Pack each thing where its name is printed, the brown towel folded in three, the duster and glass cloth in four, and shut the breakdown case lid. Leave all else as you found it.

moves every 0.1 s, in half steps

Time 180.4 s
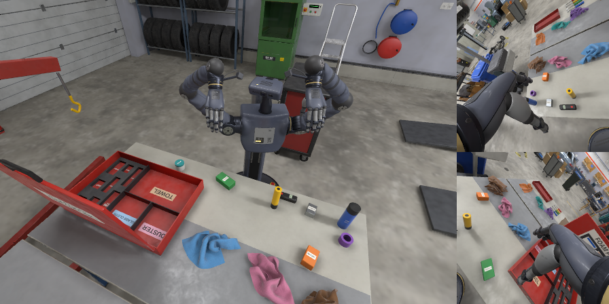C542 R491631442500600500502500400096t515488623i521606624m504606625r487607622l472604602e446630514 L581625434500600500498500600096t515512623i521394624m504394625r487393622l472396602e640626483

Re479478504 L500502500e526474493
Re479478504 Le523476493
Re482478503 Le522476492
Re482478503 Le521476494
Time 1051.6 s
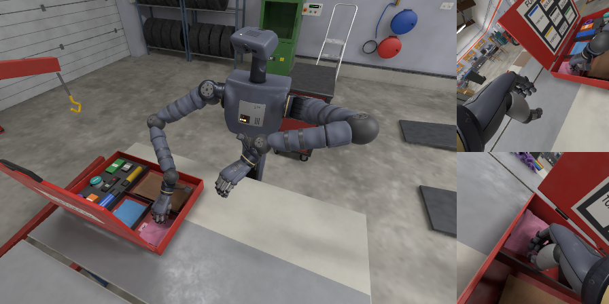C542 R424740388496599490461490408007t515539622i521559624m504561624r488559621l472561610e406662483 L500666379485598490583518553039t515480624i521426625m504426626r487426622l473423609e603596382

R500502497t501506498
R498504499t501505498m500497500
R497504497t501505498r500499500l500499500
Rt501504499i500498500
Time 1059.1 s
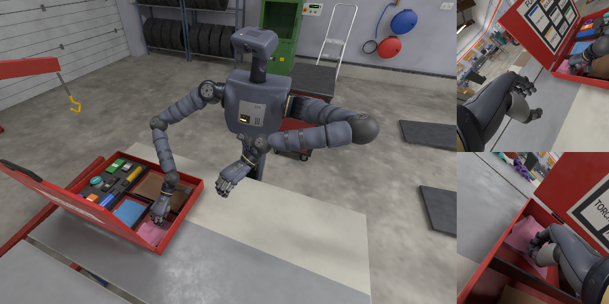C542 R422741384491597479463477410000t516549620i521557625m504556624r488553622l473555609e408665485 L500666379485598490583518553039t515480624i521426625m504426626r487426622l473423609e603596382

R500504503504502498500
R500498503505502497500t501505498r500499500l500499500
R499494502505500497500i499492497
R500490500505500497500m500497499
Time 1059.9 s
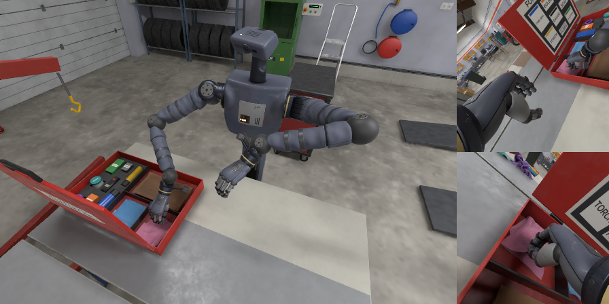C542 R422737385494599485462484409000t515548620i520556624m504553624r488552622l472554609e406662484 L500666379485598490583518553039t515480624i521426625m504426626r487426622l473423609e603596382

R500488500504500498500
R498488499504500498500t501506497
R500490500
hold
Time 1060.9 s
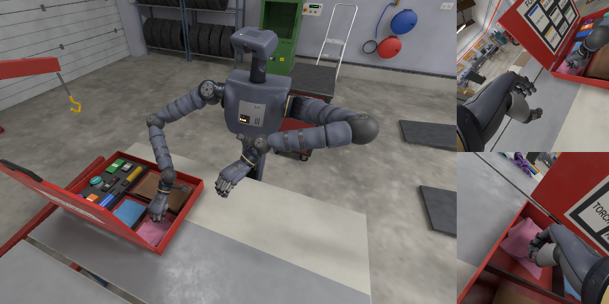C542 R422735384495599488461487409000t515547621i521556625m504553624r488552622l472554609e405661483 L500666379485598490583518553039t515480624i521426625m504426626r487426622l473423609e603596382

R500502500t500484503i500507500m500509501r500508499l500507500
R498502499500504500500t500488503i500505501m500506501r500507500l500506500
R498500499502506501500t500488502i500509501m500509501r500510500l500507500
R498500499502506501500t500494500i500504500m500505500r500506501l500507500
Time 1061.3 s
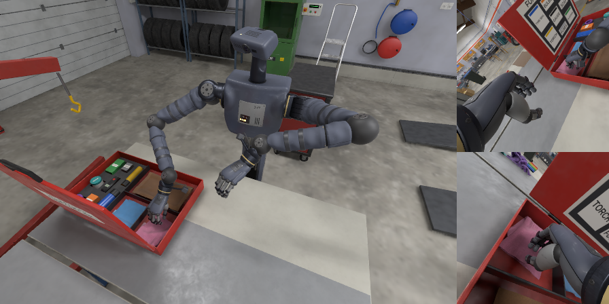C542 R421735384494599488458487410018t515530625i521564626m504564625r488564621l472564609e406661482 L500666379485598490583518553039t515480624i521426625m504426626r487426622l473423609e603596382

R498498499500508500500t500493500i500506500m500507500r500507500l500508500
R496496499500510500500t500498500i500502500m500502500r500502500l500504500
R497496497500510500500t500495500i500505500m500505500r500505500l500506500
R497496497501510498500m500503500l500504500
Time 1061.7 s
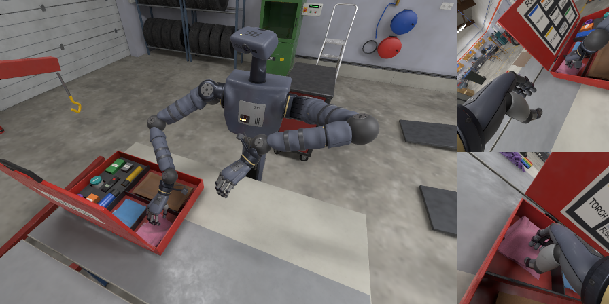C542 R421735384494599489451487414029t515525624i521569625m504569625r488569622l472572610e407662481 L500666379485598490583518553039t515480624i521426625m504426626r487426622l473423609e603596382

R497496500501512498500t500495500i500505500m500505500r500505500l500505500
R496496499500512500500t500496500
R498496499502510501500t500496500i500504500m500503500r500504500l500503500
R498498499502506501500m500502500
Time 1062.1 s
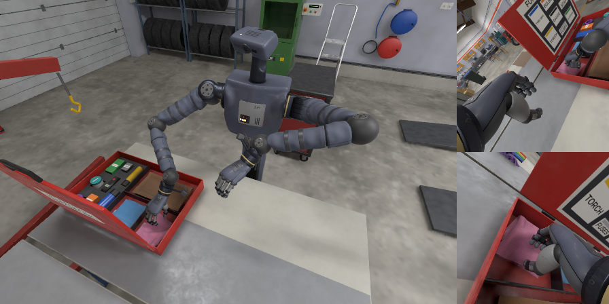C542 R420734384493599490445488417037t515521624i521573625m504573625r487573622l472575610e407663480 L500666379485598490583518553039t515480624i521426625m504426626r487426622l473423609e603596382

R498498499500504500500
hold
hold
hold
R502504501
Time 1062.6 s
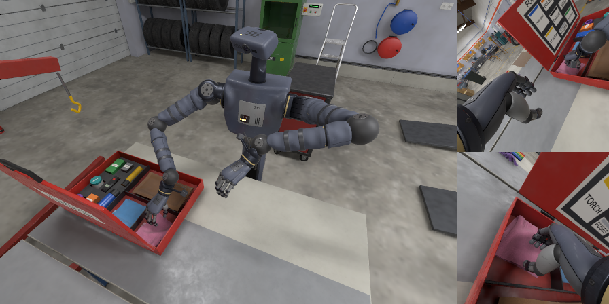C542 R420734384493599490443488418040t515519624i521575625m504574625r487575622l472576610e407663480 L500666379485598490583518553039t515480624i521426625m504426626r487426622l473423609e603596382

R500508500501500498500
R500510500
R500510500501500498500
R500510500
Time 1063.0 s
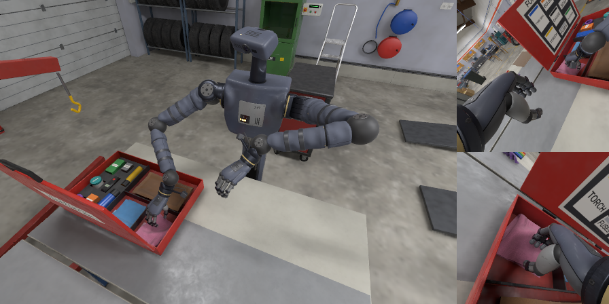C542 R420736384494599491443489418040t515519624i521575625m504574625r487575622l472576610e408664480 L500666379485598490583518553039t515480624i521426625m504426626r487426622l473423609e603596382

R500510500503498500500
R502510501
R500510500501500498500
R500510500
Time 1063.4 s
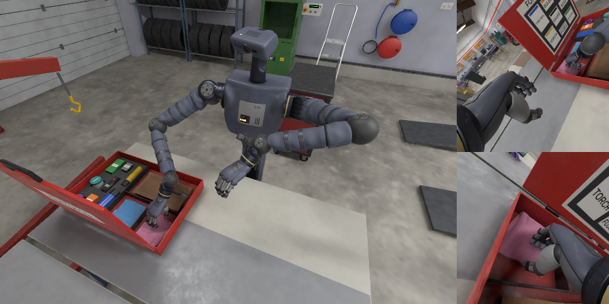C542 R420738384495600492444491418040t515519624i521575625m504574625r487575622l472576610e408665479 L500666379485598490583518553039t515480624i521426625m504426626r487426622l473423609e603596382

R500508500
hold
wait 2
R500502500
hold
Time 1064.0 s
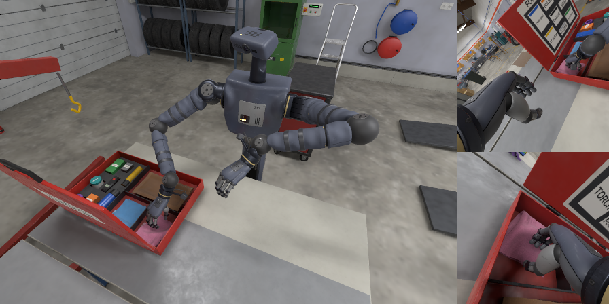C542 R420739384495600492444491418040t515519624i521575625m504574625r487575622l472576610e409665479 L500666379485598490583518553039t515480624i521426625m504426626r487426622l473423609e603596382

R500504500
R500504500
R500504500
hold
R500506500
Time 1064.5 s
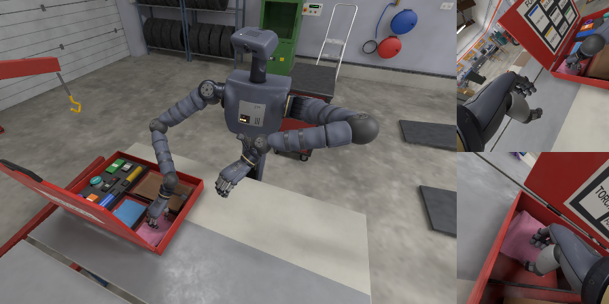C542 R420740384495600492444491418040t514519624i521575625m504574625r487575622l472576610e409666479 L500666379485598490583518553039t515480624i521426625m504426626r487426622l473423609e603596382

hold
hold
Rt501500501
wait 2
Rt501504500i500498500m500499500r500494500l500495500
R497508500t501512498i500494499m500497499
Rt502518496i500491499m500495499r500495500l500495500
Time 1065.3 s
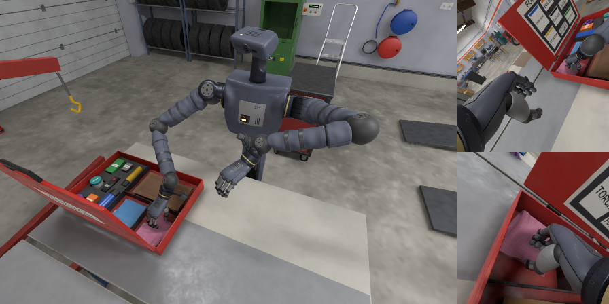C542 R420740384495600493444491418030t515526624i521571625m504572625r487570622l472572610e409666479 L500666379485598490583518553039t515480624i521426625m504426626r487426622l473423609e603596382

R497506497499500502500t502518495i500491498m500494499r500497500l500497500
Rt501512497i500493499m500495500r500497500l500497500
R500502497499500502500t501508498i500494499m500495500r500496500l500496500
R500504497497500500500i500495499r500496500
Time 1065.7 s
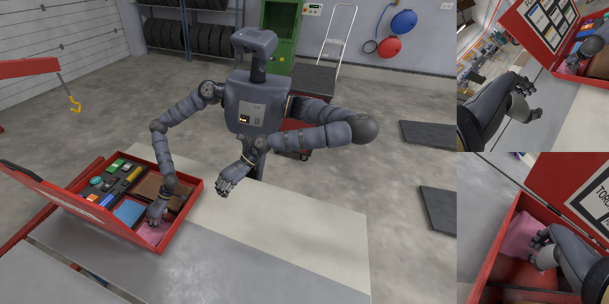C542 R419740383494599492444490418009t517541620i521563624m504567624r488566622l472568610e409666479 L500666379485598490583518553039t515480624i521426625m504426626r487426622l473423609e603596382

R500504497497500500500t500504499i500495499m500496499r500496500l500496500
R500504500t500502500r500497500
Rt500500501i500498500m500497500r500497500l500497500
Rt499497502i500500501
Rt499495502i500501501m500499501r500498500l501498500
Rt499495502r500498500l501498500
Rm500499500r500497500l500498500
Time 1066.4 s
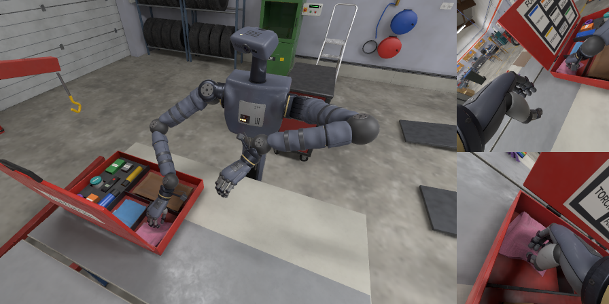C542 R419740383494599490444489418010t516539622i521562625m504564625r487561622l472563610e409666479 L500666379485598490583518553039t515480624i521426625m504426626r487426622l473423609e603596381

Rt499495502
Rt499499501i500498500m500498500
R499508502499500502500t500503499i500496499m500497499l500499500
R500508503497500503500t500508497i500494498m500496499
R500508503497500503500t501511496i500493498m500495499r500498500l500499500
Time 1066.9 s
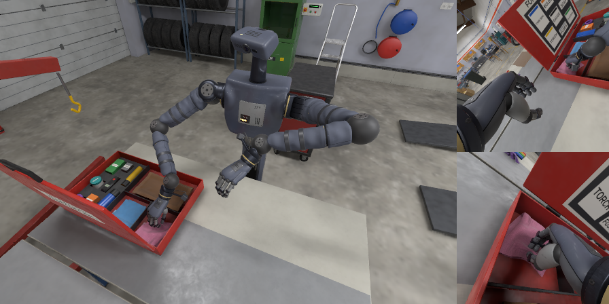C542 R419740383492599489444487418006t516540622i521560624m504562625r487559622l472560610e410667479 L500666379485598490583518553039t515480624i521426625m504426626r487426622l473423609e603596382

R499508502497500503500
hold
R500508500497500500500t500510497i500494499l500499500
R499508502496500502500i500493498r500499500
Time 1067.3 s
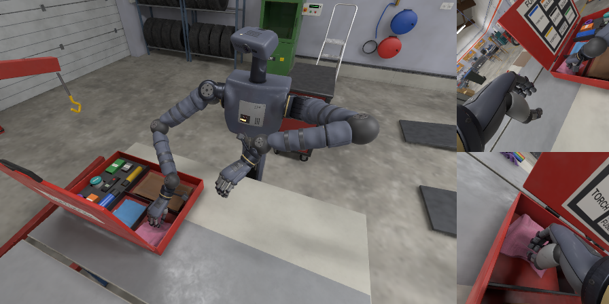C542 R419740382491599486445484418004t517541622i521559624m504561625r487558622l472560610e410667480 L500666379485598490583518553039t515480624i521426625m504426626r487426622l473423609e603596382

R500508503m501496498l500498500
R499508502499502502500t500510496r500498500
R499508502497502503500i499493498m500495498
R499508502497500503500
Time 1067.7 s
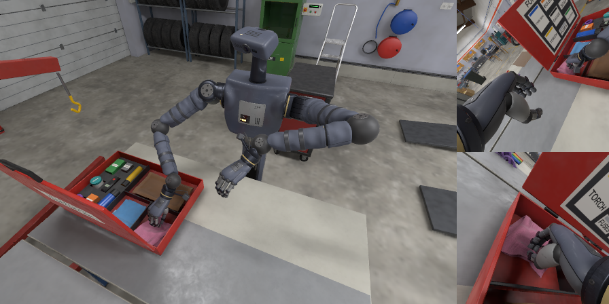C542 R419740383489598484444481419003t517542622i521559624m504560624r487556622l472558610e410668480 L500666379485598490583518553039t515480624i521426625m504426626r487426622l473423609e603596382

Rm500496499
hold
Ri500492498
Rm500496499
Rt500510496l501499500
R499506502m500495498r500499500
R499502502t501511496
R499496502501500498500
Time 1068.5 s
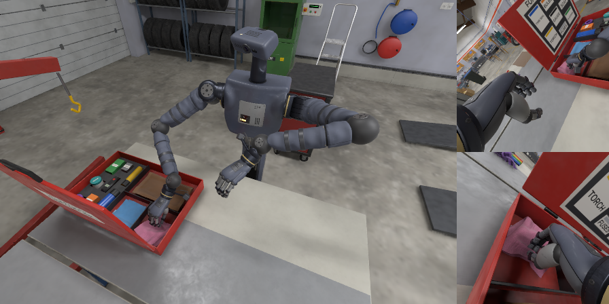C542 R419740383489598484445480419002t516542622i520558625m504559625r487555622l473557610e410668481 L500666379485598490583518553039t515480624i521426625m504426626r487426622l473423609e603596382

R497490500503498497500
R498486499i500492497l500499500
R498484499503500500500
R500484500503500500500
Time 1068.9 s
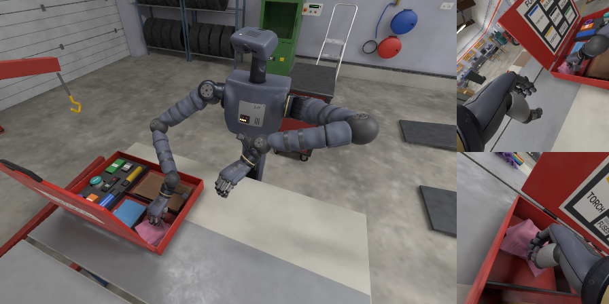C542 R419737383490598486445483418000t517543622i521558625m504558624r488555622l473556610e409666481 L500666379485598490583518553039t515480624i521426625m504426626r487426622l473423609e603596382

R500484500503498500500
R500484500503498497500t500511496
R500484500503498497500
R500484500
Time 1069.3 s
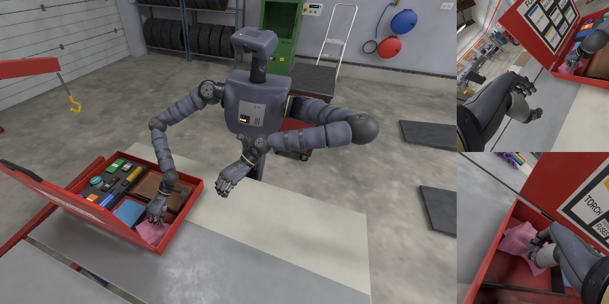C542 R419734383492599487446485417000t517543622i521558625m504558624r488555622l473556610e408664481 L500666379485598490583518553039t515480624i521426625m504426626r487426622l473423609e603596382

R498486499503498500500m500496499r500499500
R498490499
R500496500
Ri500491497l500499500
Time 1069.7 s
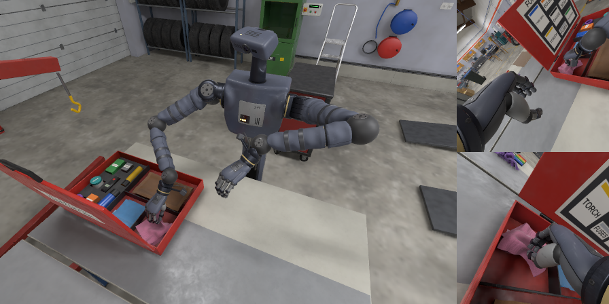C542 R419732383492599488447486417000t517543622i521558625m504558625r488554622l473556610e407663481 L500666379485598490583518553039t515480624i521426625m504426626r487426622l473423609e603596382

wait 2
Rt500512495i499491497
hold
R500498500
R498492499
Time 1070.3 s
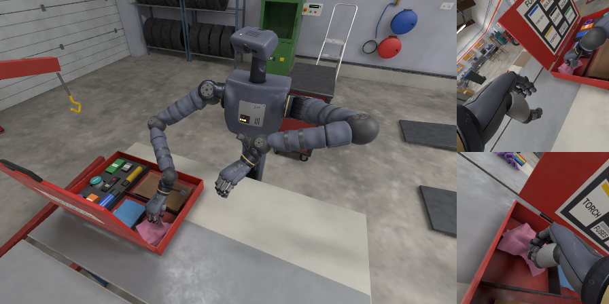C542 R419732383492599488447486417000t517543622i521558625m504558625r488554622l473555610e407663481 L500666379485598490583518553039t515480624i521426625m504426626r487426622l473423609e603596382

R497488497500498500500m501496498r500499500
R497484495
R497482495500496500500
R495482496
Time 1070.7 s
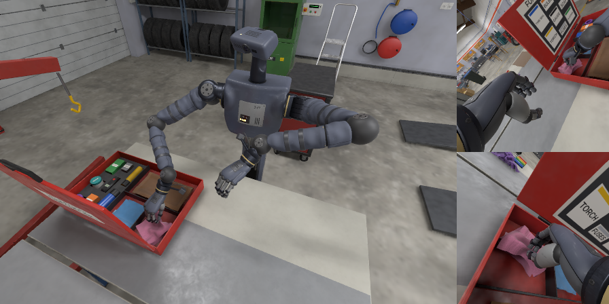C542 R418729382493599488448486416000t517543622i521558625m504557624r488553622l473555610e406661481 L500666379485598490583518553039t515480624i521426625m504426626r487426622l473423609e603596382

R495482496500496500500m500496499
R495482496
R495482496498496499500
R495482496
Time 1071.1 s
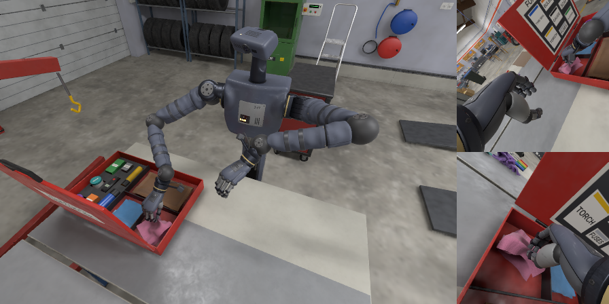C542 R417726381493599488450486414000t517543622i521558625m504557625r488553622l473555610e405659482 L500666379485598490583518553039t515480624i521426625m504426626r487426622l473423609e603596382

R497482495500496500500
R497482495
R497482495500496500500
R495482496
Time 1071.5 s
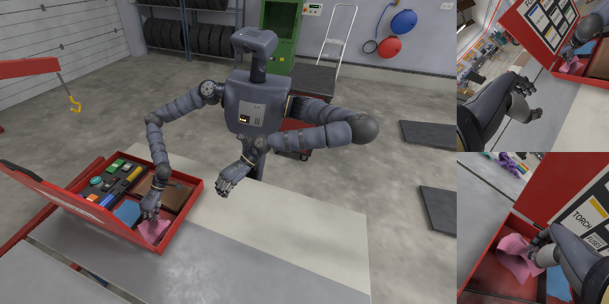C542 R416721380493599488453486413000t517543622i521558625m504557625r488553622l473555610e404658482 L500666379485598490583518553039t515480624i521426625m504426626r487426622l473423609e603596382

R495482496500498500500
R495482496500496500500
R497484497e493484499
R497486497500498500500
